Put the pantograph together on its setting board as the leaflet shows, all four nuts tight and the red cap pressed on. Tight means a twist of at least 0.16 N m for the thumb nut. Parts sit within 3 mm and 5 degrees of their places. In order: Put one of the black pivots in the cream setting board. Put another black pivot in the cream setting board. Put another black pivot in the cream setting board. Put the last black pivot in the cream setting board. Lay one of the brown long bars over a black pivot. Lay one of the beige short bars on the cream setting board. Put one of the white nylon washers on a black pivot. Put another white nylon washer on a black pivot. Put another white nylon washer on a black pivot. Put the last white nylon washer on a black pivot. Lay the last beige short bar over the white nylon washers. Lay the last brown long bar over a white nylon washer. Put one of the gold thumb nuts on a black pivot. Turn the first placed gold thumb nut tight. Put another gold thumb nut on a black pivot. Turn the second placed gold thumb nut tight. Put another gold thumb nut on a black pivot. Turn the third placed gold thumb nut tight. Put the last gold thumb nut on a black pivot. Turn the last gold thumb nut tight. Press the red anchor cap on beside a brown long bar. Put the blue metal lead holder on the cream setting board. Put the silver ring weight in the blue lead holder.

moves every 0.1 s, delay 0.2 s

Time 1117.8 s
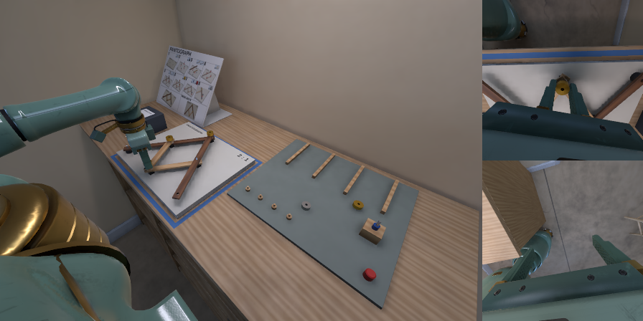C539 R636555200500600500574500432110e607529140 L427601367500600500447500585025e387544306

L500501500500477500514
L500501500500455500509e499497499
L500500500500447500500
L499499500500446500500
L500499500500446500500e500496500
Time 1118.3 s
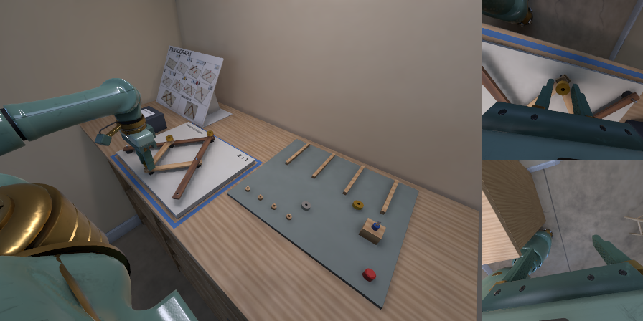C539 R636555200500600500574500432110e607529140 L427601367500600500418500558034e387543306

L500499500500447500500
L500500500500447500500
L500500500500447500500
L500500499501447500500e500496500
L500500499501447500500
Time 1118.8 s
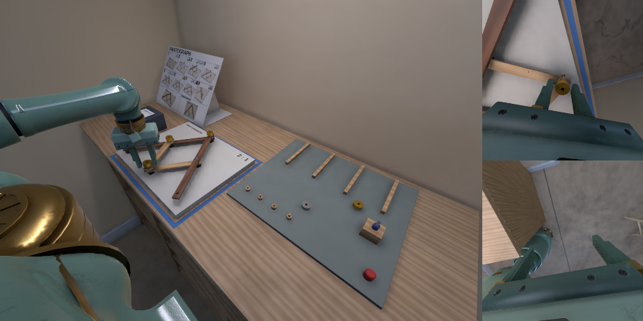C539 R636555200500600500574500432110e607529140 L427601367500600500407500463034e388540307

L499499500500447500500
L499499500500447500500e500497500
L500500500500447500500
L500500500500447500500
L500500499500447500500
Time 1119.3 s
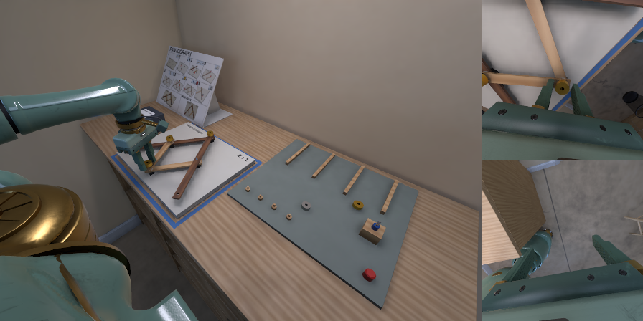C539 R636555200500600500574500432110e607529140 L427601367500600500479500402034e388538307

L500499500500447500500e501497501
L499499500500446500500
L500500500500446499500
L500500499500447499500e501496501
L500499499500447500500
